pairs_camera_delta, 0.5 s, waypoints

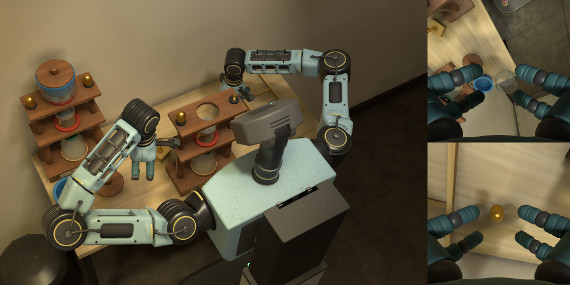R 56 -125 2022, -5 56 82, -68 58 -44, 40, tips 19 -28 112, 19 28 112, -19 28 112, -19 -28 112. L -181 63 1560, -5 55 83, 0 83 -56, 33, tips 19 24 110, 19 -24 109, -19 -25 109, -19 25 109. Camera 1671, 6 -55 -83

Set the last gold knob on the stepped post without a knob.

R: position x=+2 y=+8 z=+19 rotation rx=+0.5 ry=-1.6 rz=-2.0 grip=-1 thumb thumb_x=+0 thumb_y=+0 thumb_z=+0 index index_x=+0 index_y=+0 index_z=+0 middle middle_x=+0 middle_y=+0 middle_z=+0 ring ring_x=+0 ring_y=+1 ring_z=+0 | L: position x=+0 y=+0 z=+0 grip=+1 thumb thumb_x=+0 thumb_y=+0 thumb_z=+0 index index_x=+0 index_y=+0 index_z=-1 middle middle_x=+0 middle_y=+0 middle_z=+0 ring ring_x=+0 ring_y=+0 ring_z=-1
